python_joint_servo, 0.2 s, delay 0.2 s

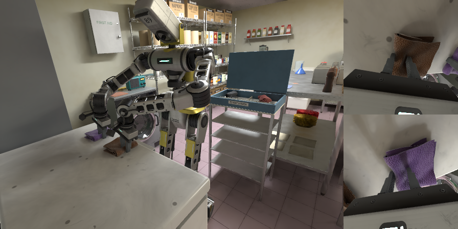R joints 58 25 -71 84 51 -104 55, 470 -167 869, -1 -29 -96, -3 -96 29, 32. L joints 66 28 -83 83 79 -70 52, 474 57 869, 0 -29 -96, -3 -96 29, 31. Torso joints 468. Base. Camera 834 688 1266, -69 -63 -34, -66 75 -6
right.servo_j([1.006, 0.435, -1.247, 1.462, 0.891, -1.810, 0.954])
right.gripper.move(0.032)
left.servo_j([1.144, 0.480, -1.448, 1.455, 1.382, -1.214, 0.902])
left.gripper.move(0.031)
torso.move(0.468)
base.move(0.000, 0.000, 0.000)

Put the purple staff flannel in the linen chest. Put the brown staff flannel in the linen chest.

right.servo_j([1.010, 0.432, -1.265, 1.449, 0.873, -1.830, 0.952])
right.gripper.move(0.021)
left.servo_j([1.123, 0.482, -1.432, 1.447, 1.400, -1.184, 0.879])
left.gripper.move(0.020)
